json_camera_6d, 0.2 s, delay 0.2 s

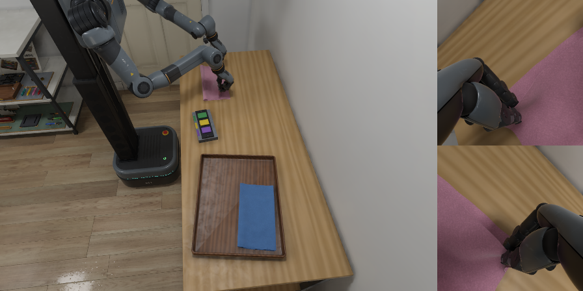R 14 -303 1329, -28 59 76, 94 2 33, 0, tips 17 42 124, 24 52 125, 6 46 124, -14 43 56. L -14 -489 1464, -28 59 76, -96 -15 -24, 0, tips 17 -36 125, 24 -51 125, 6 -48 125, -14 -43 56. Base. Camera 953, -1 -59 -81
{"right": {"position": [0.014, -0.303, 1.329], "rotation": [-0.181, -0.809, 0.559, 0.943, 0.018, 0.331], "gripper": 0.000, "thumb": [0.017, 0.042, 0.124], "index": [0.024, 0.052, 0.125], "middle": [0.006, 0.046, 0.124], "ring": [-0.014, 0.043, 0.056]}, "left": {"position": [-0.014, -0.489, 1.464], "rotation": [0.024, 0.796, -0.604, -0.960, -0.150, -0.236], "gripper": 0.000, "thumb": [0.017, -0.036, 0.125], "index": [0.024, -0.051, 0.125], "middle": [0.006, -0.048, 0.125], "ring": [-0.014, -0.043, 0.056]}, "base": [0.000, 0.000, 0.000]}

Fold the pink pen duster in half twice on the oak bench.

{"right": {"position": [0.029, -0.296, 1.341], "rotation": [-0.179, -0.812, 0.555, 0.918, 0.065, 0.391], "gripper": 0.000, "thumb": [0.021, 0.073, 0.108], "index": [0.022, 0.033, 0.117], "middle": [0.006, 0.033, 0.116], "ring": [-0.013, 0.042, 0.057]}, "left": {"position": [0.000, -0.481, 1.475], "rotation": [0.028, 0.794, -0.607, -0.935, -0.194, -0.298], "gripper": 0.000, "thumb": [0.021, -0.072, 0.108], "index": [0.022, -0.032, 0.117], "middle": [0.006, -0.033, 0.116], "ring": [-0.013, -0.043, 0.057]}, "base": [0.000, 0.000, 0.000]}
